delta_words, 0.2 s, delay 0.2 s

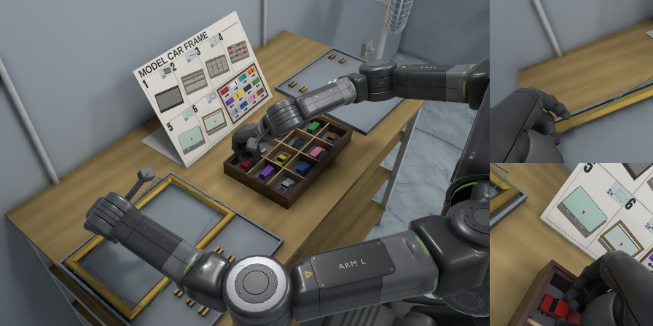R -9 829 836, -1 100 0, -78 0 62, 13, tips 15 27 124, 16 64 124, 7 45 63, -10 43 56, -22 41 51. L -281 773 580, 18 95 26, 82 0 -57, 55, tips 15 1 124, 15 -94 125, 6 -44 74, -10 -40 66, -22 -39 60. Base. Camera 868, -1 71 71, 100 1 0

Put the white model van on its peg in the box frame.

R right 7 up 36 away 44 tipaway 1 ccw 8 tipright 1 open 2t500499500i500504501m500498507r500498504l501498505 L right 0 tipaway 0 close 1t500500500i500500500m500500499r500500500l500500500 B500500500
